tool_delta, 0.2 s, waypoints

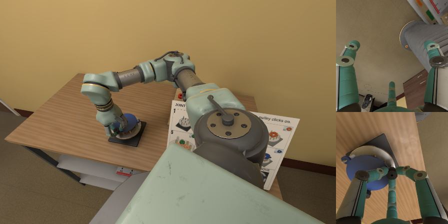R -226 522 362, -1 100 0, -92 -1 -40, 20, tips 0 -18 146, 16 9 147, -15 9 147. L -426 239 -158, 0 100 0, 53 0 85, 142, tips 0 82 147, 71 -41 147, -71 -41 147. Base. Head -58 48. Camera 623, 0 74 67, 100 0 0

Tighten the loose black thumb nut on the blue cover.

R500500499500500499486t500507497i490495495m509494495 L501500500500500500500 B500500500 E500500
